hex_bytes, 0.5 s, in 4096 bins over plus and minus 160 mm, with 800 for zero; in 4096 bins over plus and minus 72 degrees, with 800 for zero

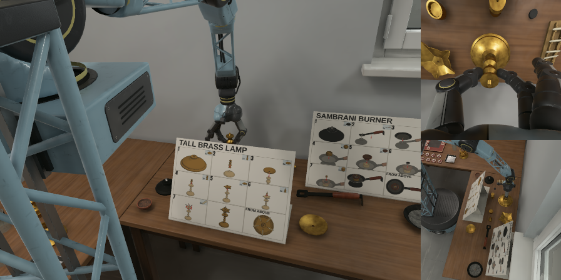R 35 666 1135, 0 100 0, -94 0 33, 26, tips 0 -28 176, 30 94 177, 0 22 178, -30 94 177. Camera 805, -4 50 86, 100 7 0

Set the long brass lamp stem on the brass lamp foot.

8047FD8018028029D8ECC800800800800800800800800800800800800
